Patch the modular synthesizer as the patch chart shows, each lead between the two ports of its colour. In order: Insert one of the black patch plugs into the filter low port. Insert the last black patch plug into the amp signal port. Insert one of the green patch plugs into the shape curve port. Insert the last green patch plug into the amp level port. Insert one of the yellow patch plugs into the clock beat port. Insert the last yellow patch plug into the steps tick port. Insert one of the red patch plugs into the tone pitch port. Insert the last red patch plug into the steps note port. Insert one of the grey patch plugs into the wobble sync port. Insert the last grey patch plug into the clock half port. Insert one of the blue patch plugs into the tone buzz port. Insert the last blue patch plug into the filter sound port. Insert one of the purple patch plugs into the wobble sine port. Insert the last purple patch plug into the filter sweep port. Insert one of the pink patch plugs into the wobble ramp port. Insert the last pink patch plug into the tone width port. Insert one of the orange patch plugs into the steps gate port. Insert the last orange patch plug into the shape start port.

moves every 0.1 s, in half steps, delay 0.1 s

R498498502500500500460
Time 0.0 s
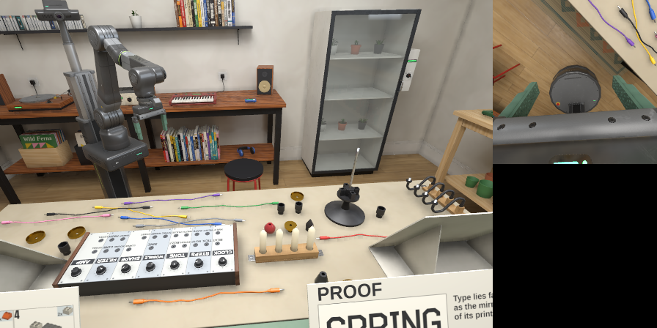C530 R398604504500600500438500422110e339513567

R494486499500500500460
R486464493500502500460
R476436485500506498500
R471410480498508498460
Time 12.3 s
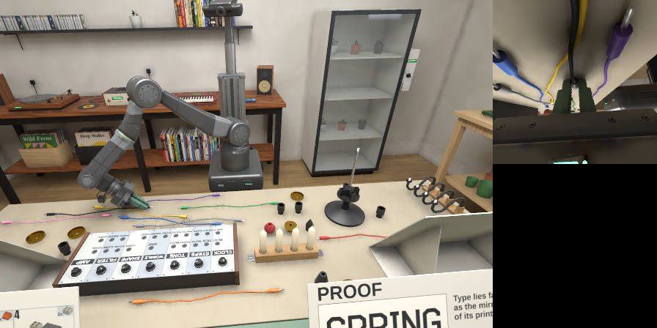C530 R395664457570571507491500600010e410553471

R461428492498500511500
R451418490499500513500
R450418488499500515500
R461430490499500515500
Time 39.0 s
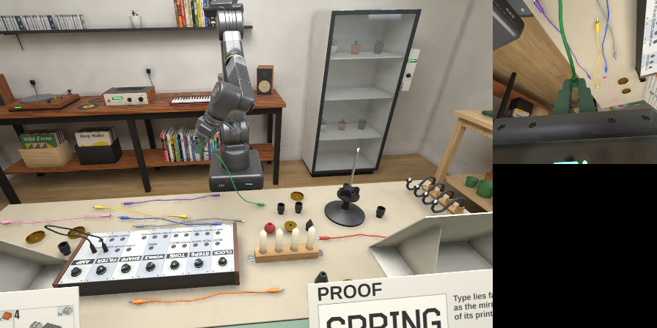C530 R456595458458590513468499405010e483505527

R499384506495536485500
R474390512493544485500
R451402519493550485500
R434426528492558490500
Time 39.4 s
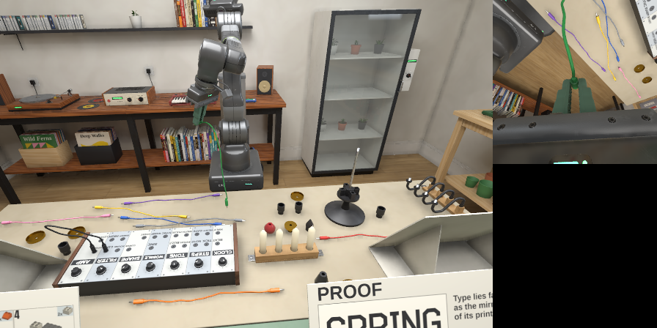C530 R453570461474595518442499419010e483505533

R429452533492562493500
R436476534493564495500
R445494532493564497500
R460508531493564497500
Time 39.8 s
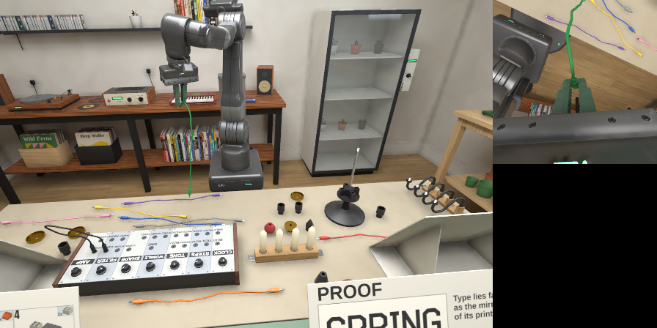C530 R439561469489597520411500454010e486505532

R469516529492564500500
R478524523492564500500
R483534516490564500500
R484542503488562502500
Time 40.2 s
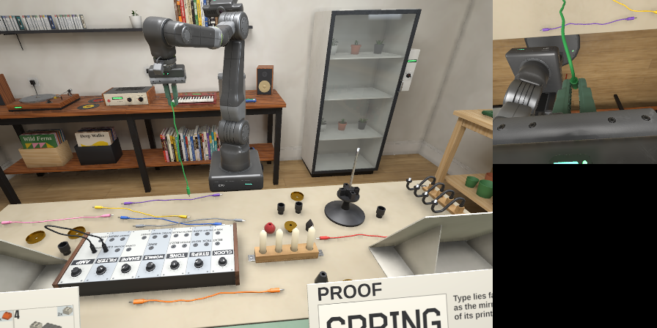C530 R433565476500599516400500501010e487505533

R484546493486562503500
R484558475483560506500
R482570455480558510500
R477580431477552515500
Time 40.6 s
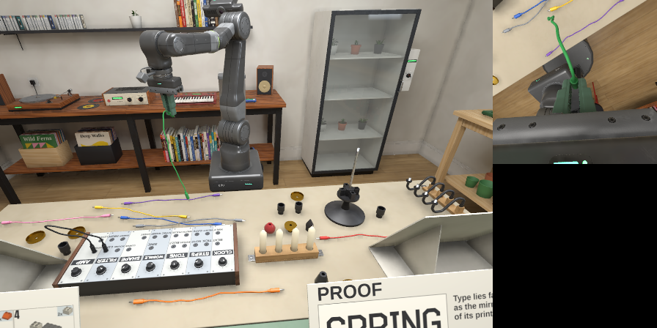C530 R429577473501600504412499547010e487505532

R472584414475544518500
R470582406477534519500
R469576402478526521500
R474576397480518521500
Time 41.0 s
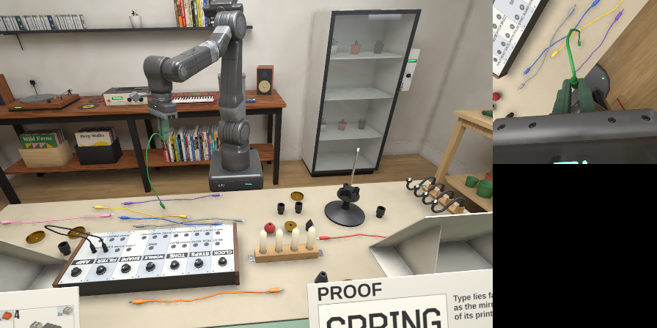C530 R422596452485598487432499573010e481505521

R477576392480514521500
R476572388480512523500
R474564389482508522500
R474560389482504522500
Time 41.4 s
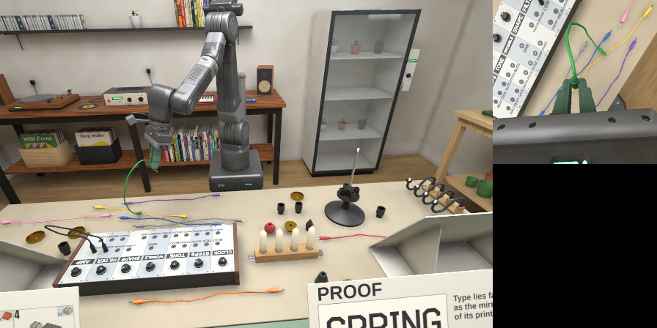C530 R418610432470593478439499580010e475508500

R474560389483504524500
R475560391483502524500
R478560394484498522500
R481558408484494520500
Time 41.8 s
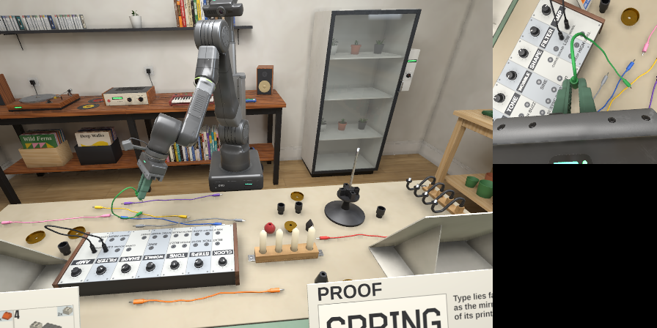C530 R412623408454583469442499582010e468516477

R483556420485494517500
R487554431487492515500
R488554441489492515500
R491554459492492510500
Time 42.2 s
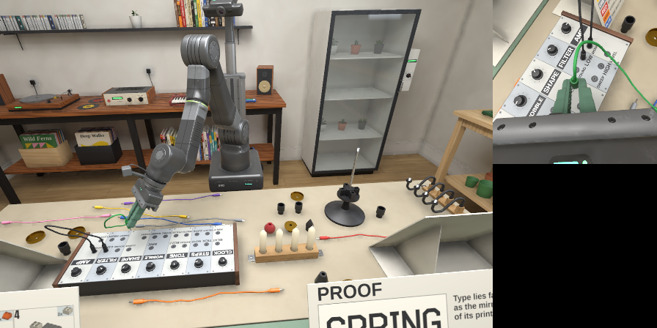C530 R408636393446573459440500580010e459526463

R495548477495494505500
R498528488498496502500
hold
hold
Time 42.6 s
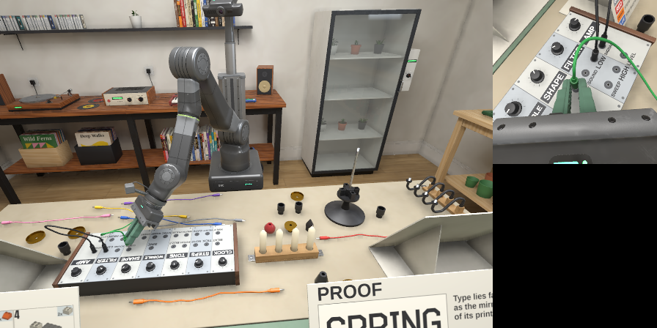C530 R407644390445570455437500578010e455531460

hold
R500502492
R500504492
R501506494
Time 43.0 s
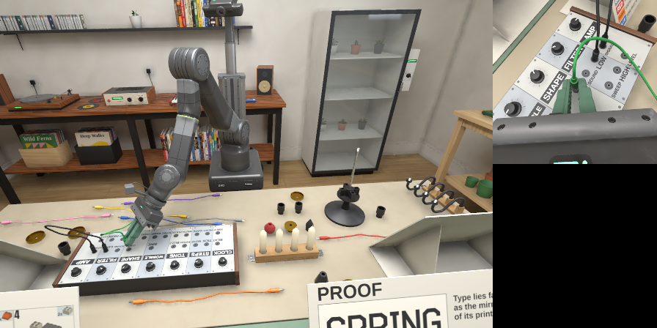C530 R407644389445570455437500578010e455531459

R501508494
R501510496
R501510496
hold
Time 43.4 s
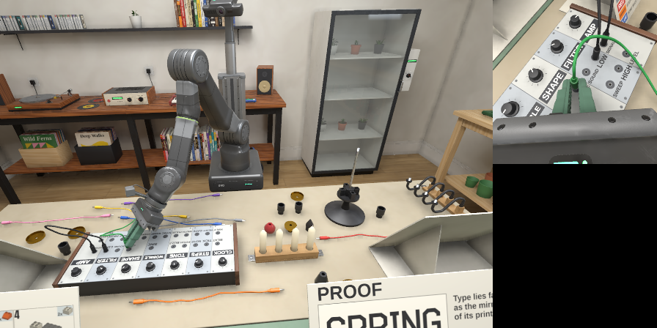C530 R407646389444570455437500578010e454532458

hold
hold
R501508494
R500514492
R500518492
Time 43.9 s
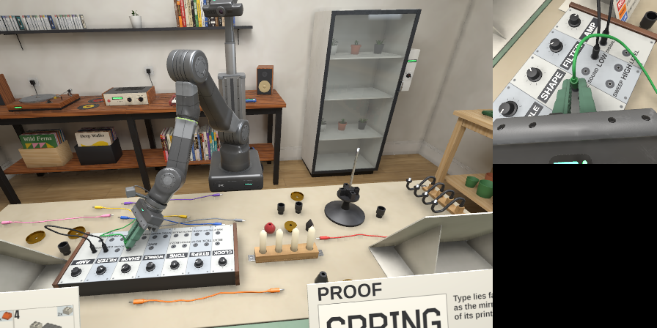C530 R407648389444570455437500578010e453533457

R500518492
R500518492
R498512490
R498512490
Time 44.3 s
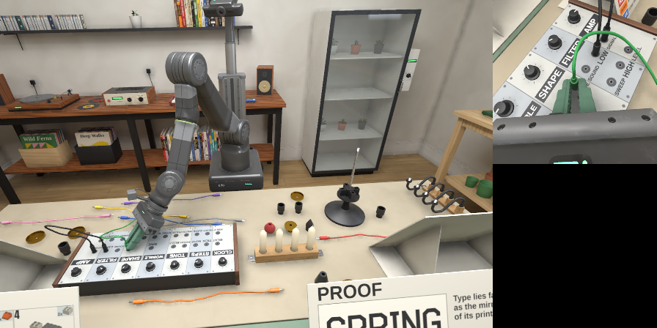C530 R407649389444569455437499578010e452534456

hold
R498506490
R498502490
R498500490
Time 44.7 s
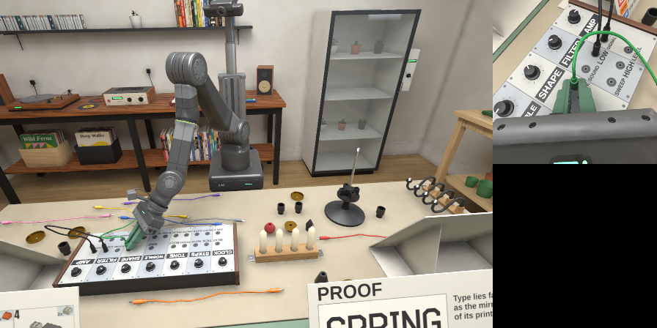C530 R407649389444570455437499578010e453534457

hold
hold
R498500490498500500516
hold
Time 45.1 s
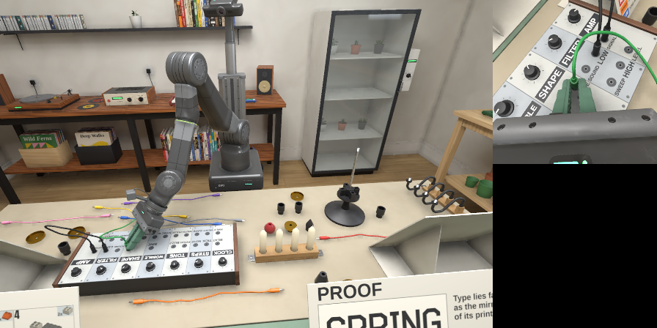C530 R407649389445570456437499578010e452534457

hold
hold
hold
hold
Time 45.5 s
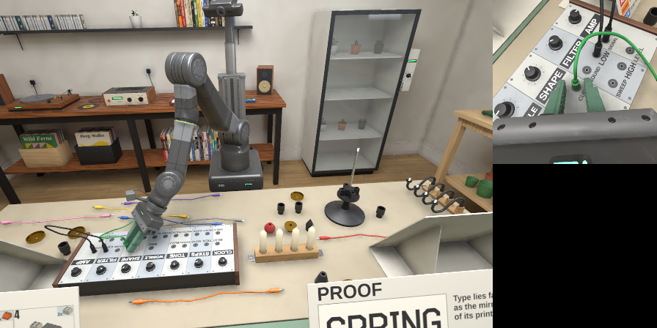C530 R406649389445570455437500578026e452534457

R508490500
R521472510
R528452517502500498500
R527438521505500495500
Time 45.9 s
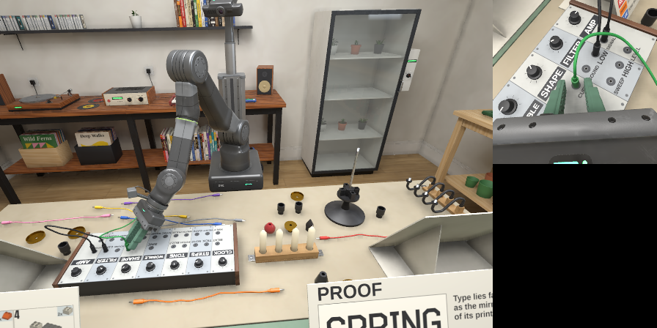C530 R409645391445570455437500578026e456529461

R517448523509500492500
R507474521512500487500
R496496519513500485500
R490506521515502485500
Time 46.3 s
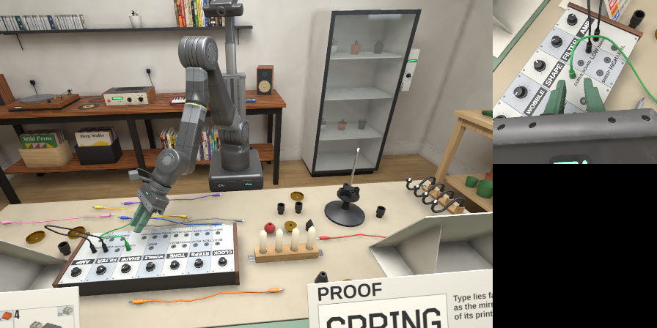C530 R412636397451577460437500577026e462523468

R487514525517502484500
R484520530517502482500
R478522541518504480500
R472520553521504475500
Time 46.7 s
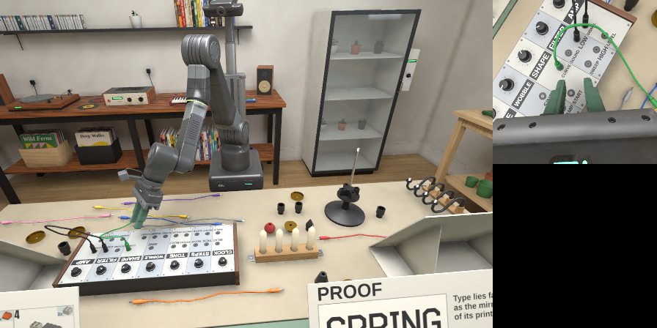C530 R409639404462587470438500578026e462523468

R470514560526502468500
R466506562534498460500
R468498562540494455500
R473490555541492452500
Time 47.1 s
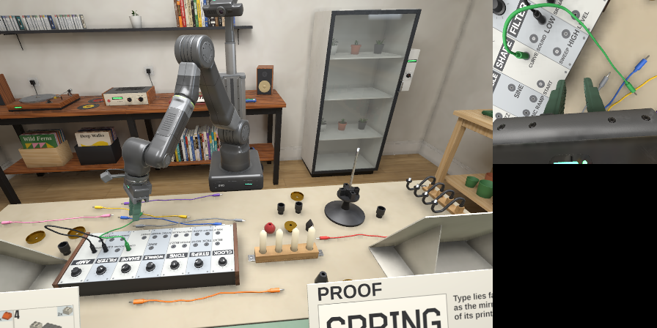C530 R402641418486599490437499578026e453525469

R475486548541490452500
R479488543541490454500
R482498539537490462500
R486514530527492474500
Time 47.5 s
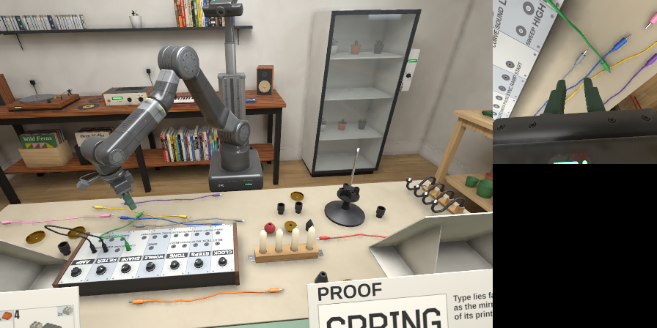C530 R397638428521596519431501573026e440535463

R492522520519496484500
R498516509
hold
hold
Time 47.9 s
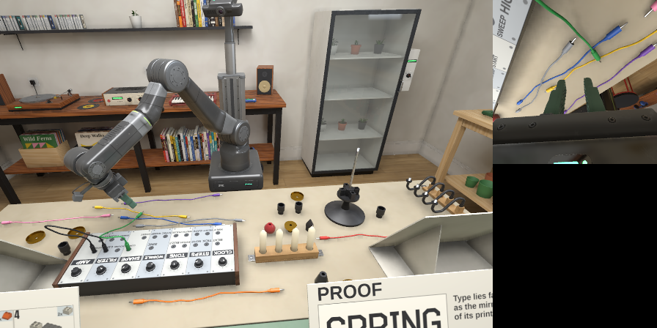C530 R395641432530591529429500571026e436539460

R498516511505486497490
R494534522511470494500
R490546529514462491500
R489548533516456490500
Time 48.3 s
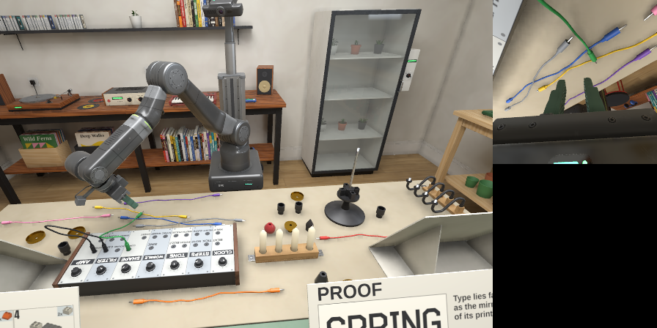C530 R395646436528588538420500559026e434544457

R487552533519454492500
R486552532517458494500
R491552524513470495500
R495548517508482498500
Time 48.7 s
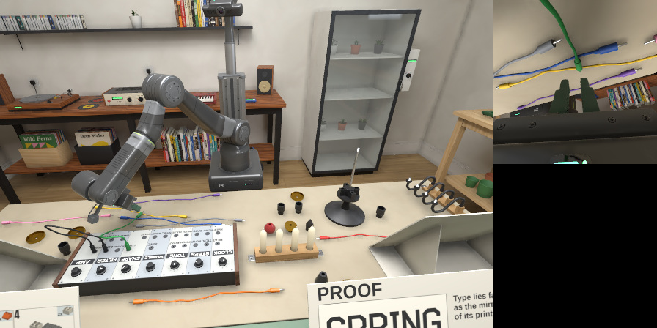C530 R392657444518581556405500531016e432552450

R500540510
R503530505
R504518499500498500500
R502508498
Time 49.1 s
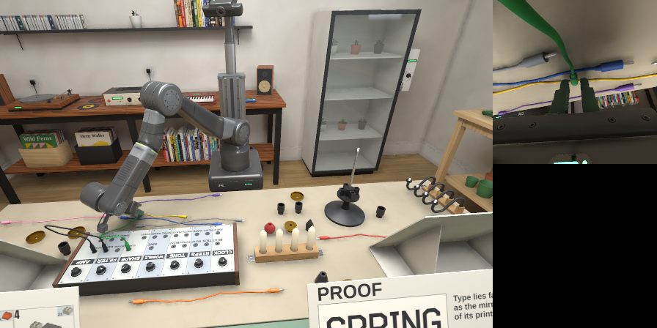C530 R392664446515579559403500526016e431555449

hold
hold
R501502496500502500484
hold
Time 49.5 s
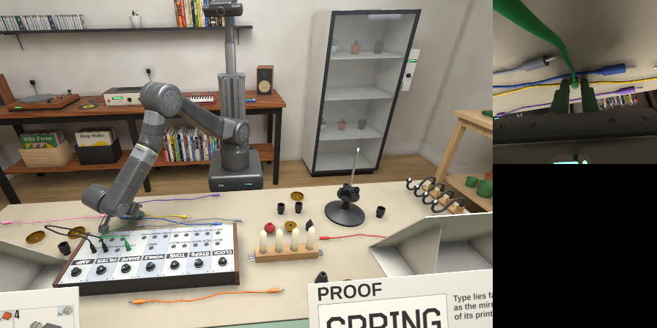C530 R392665446515579559403500525016e431555449

hold
hold
hold
R500502498
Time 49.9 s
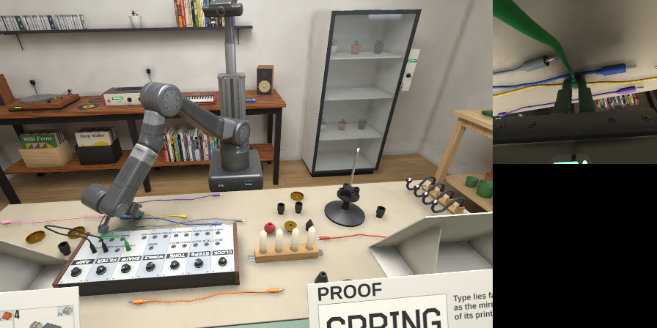C530 R392665446516579559403500526010e431555449

hold
hold
hold
R498484490495498503500
R494466481487496505500
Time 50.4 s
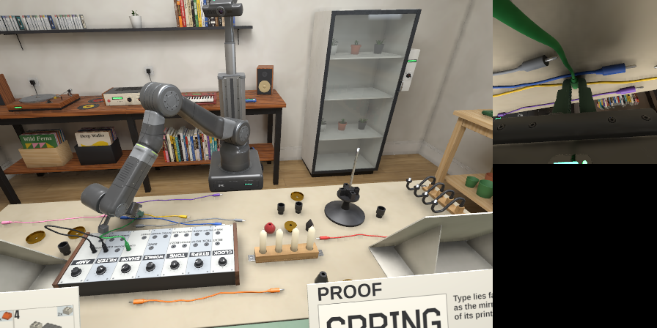C530 R391663446515580558403499525010e432554449

R486462464471492506500
R481470447455490510500
R478476435445488512500
R478478427443486510500
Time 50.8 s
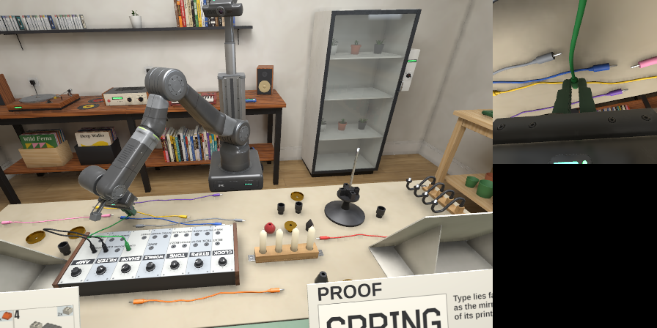C530 R388656435505595532402500518010e436542457

R477472419442486508500
R478462417442486506500
R483458422440486507500
R489458429440486505500
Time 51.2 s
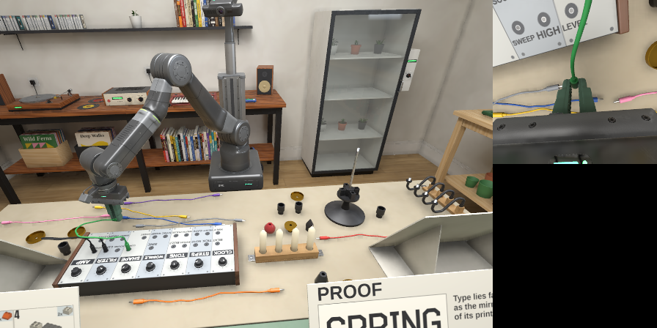C530 R383647416498598482400499506010e439533465

R492460434441486502500
R495466436441486500500
R495478438442486498500
R494490444446488497500
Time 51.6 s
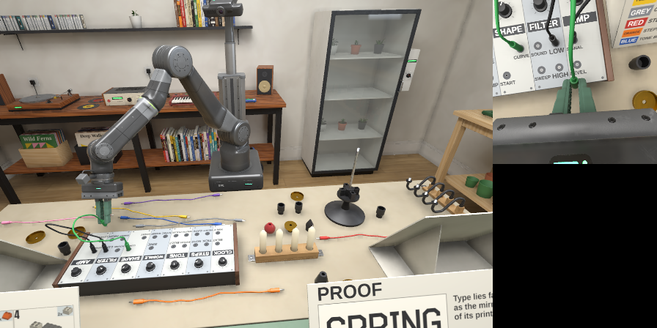C530 R381640405501585447400500497010e437530472

R496510462461492498500
R499526478477496499500
R501522487489498498500
hold
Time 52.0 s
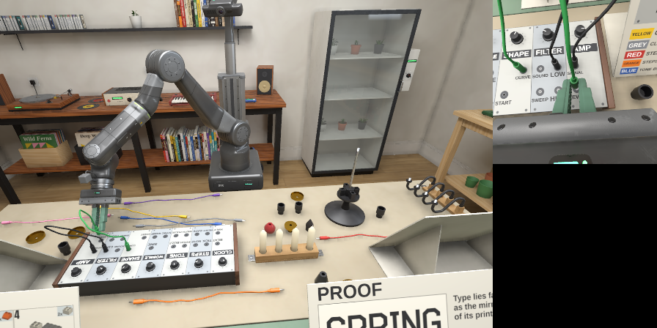C530 R381643399504572431400499493010e431534472

hold
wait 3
R502504500
hold
hold
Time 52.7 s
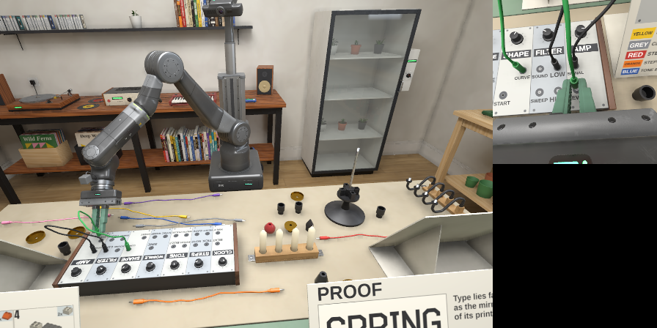C530 R381644399505572431400500493010e430534472

hold
R497508497498500500500
R495512497
R497512497
R501510496
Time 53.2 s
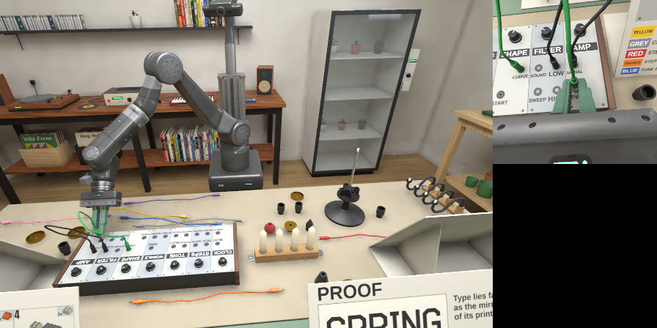C530 R380645399505571430400500493010e429535471

R502512498
R502512498
R502508498
hold
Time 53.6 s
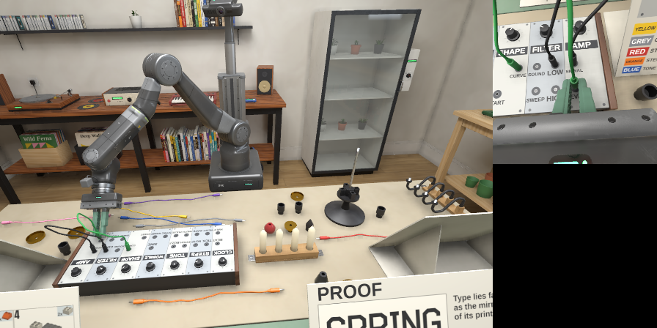C530 R380647399505571430400500493010e429536471

hold
R500512498
R499518496
R499520496
R499520496500500500500
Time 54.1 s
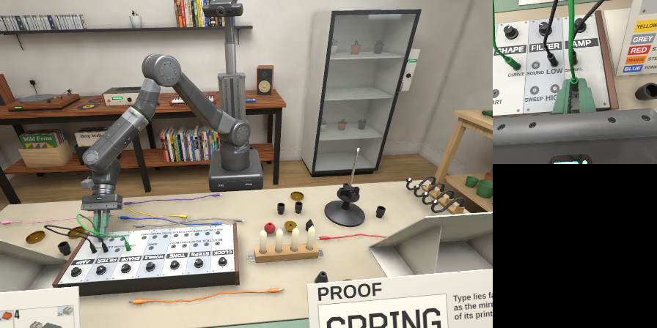C530 R380648399505571430400500493010e428537470

R499520496
R499516496
hold
hold
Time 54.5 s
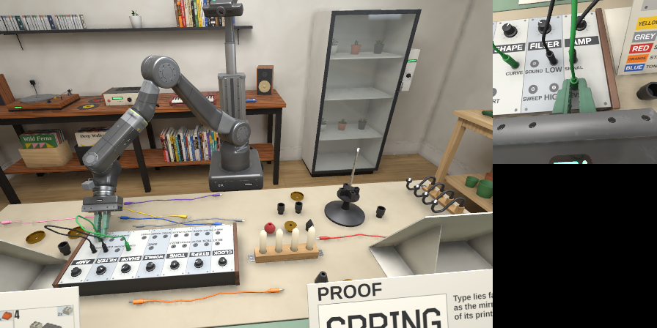C530 R380649399505570429400500493010e427538470

R499510496
R499504496
hold
hold
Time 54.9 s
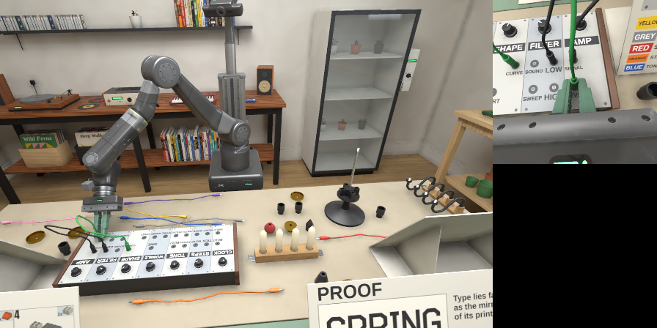C530 R380649399505571430400500493010e427538470

R499502496502500500516
hold
hold
hold
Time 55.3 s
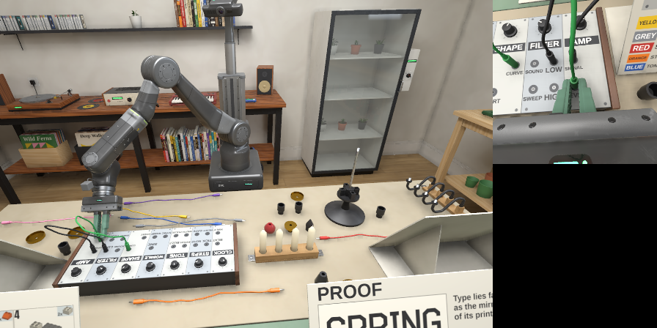C530 R380649399506571430400501492019e427538470

hold
hold
R501492506
R498472521
R493454536502504502500
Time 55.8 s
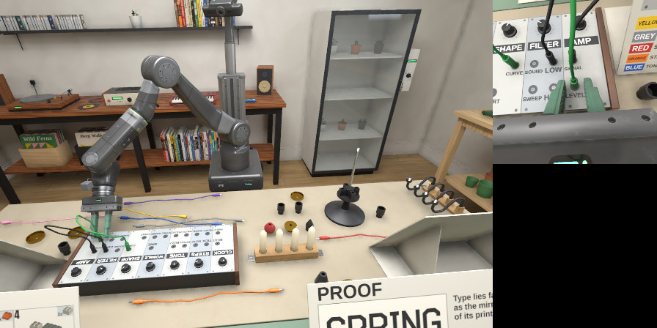C530 R380648400506571430400500493026e428535472

R490448547511510502500
R482466551523520501500
R474496550536532498500
R469516547546540494500
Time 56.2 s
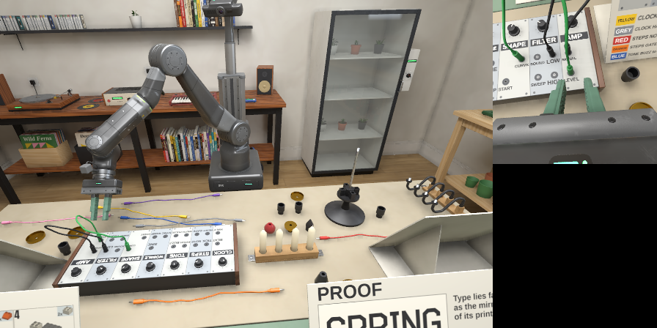C530 R377638411497579439400500504026e435528478

R468522543549546492500
R471524539547548490500
R477524536544550487500
R484522530543552481500
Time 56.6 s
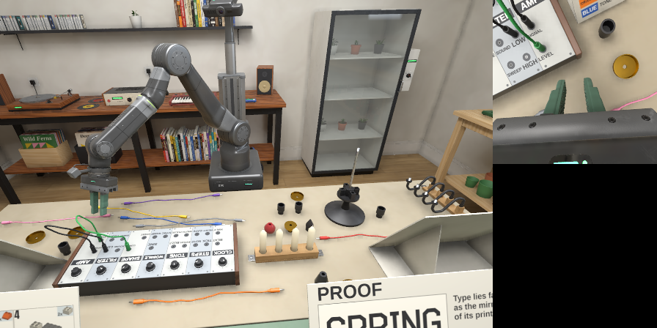C530 R370642421489595472407501537026e436531472

R489516525538552478500
R494512518532546479500
R499508513524538481500
R501506506516526486500
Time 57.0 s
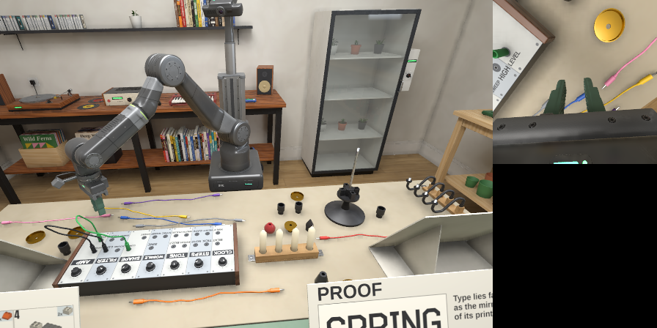C530 R368645427500600500427500569026e430539466

R500504500507512494500
R502502498
hold
hold
